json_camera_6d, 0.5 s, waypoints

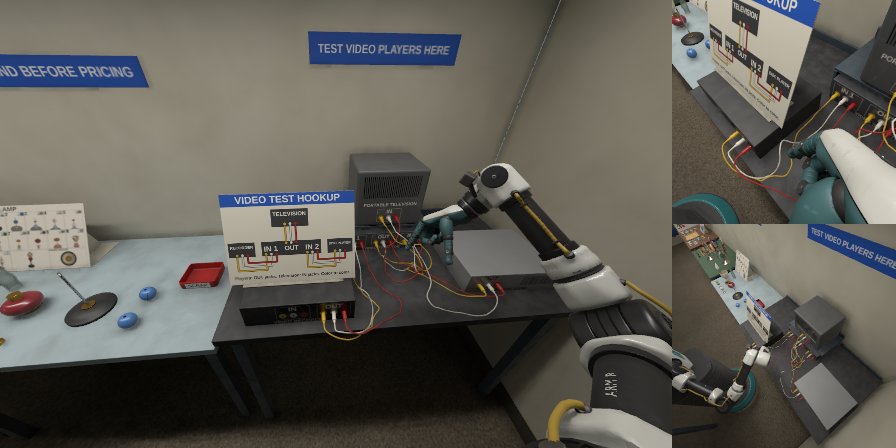R 233 74 576, -31 95 0, -56 -19 81, 72, tips 15 -13 123, 15 105 124, 6 44 74, -10 40 66, -21 39 59. Base. Head -21 32. Camera 688, 1 -83 -56
{"arm": {"position": [0.233, 0.074, 0.576], "rotation": [-0.766, -0.253, -0.591, -0.561, -0.187, 0.807], "gripper": 0.072, "thumb": [0.015, -0.013, 0.123], "index": [0.015, 0.105, 0.124], "middle": [0.006, 0.044, 0.074], "ring": [-0.010, 0.040, 0.066], "little": [-0.021, 0.039, 0.059]}, "base": [0.000, 0.000, 0.000], "head": [-0.374, 0.565]}

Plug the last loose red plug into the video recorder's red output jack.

{"done": true}
